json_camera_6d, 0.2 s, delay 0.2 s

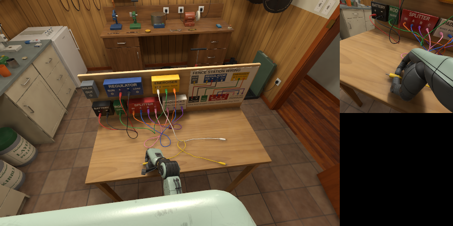R -131 289 864, -41 63 66, -15 -76 63, 0, tips 22 42 128, 25 67 131, 8 54 76, -14 51 67. Base. Head 83 48. Camera 847, 0 -67 -74
{"arm": {"position": [-0.131, 0.289, 0.864], "rotation": [-0.899, -0.159, -0.407, -0.151, -0.761, 0.631], "gripper": 0.000, "thumb": [0.022, 0.042, 0.128], "index": [0.025, 0.067, 0.131], "middle": [0.008, 0.054, 0.076], "ring": [-0.014, 0.051, 0.067]}, "base": [0.000, 0.000, 0.000], "head": [1.452, 0.839]}

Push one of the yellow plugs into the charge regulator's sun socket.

{"arm": {"position": [-0.131, 0.283, 0.858], "rotation": [-0.899, -0.160, -0.408, -0.152, -0.760, 0.632], "gripper": 0.000, "thumb": [0.023, 0.045, 0.127], "index": [0.026, 0.063, 0.129], "middle": [0.008, 0.054, 0.078], "ring": [-0.014, 0.051, 0.069]}, "base": [0.000, 0.000, 0.000], "head": [1.451, 0.839]}
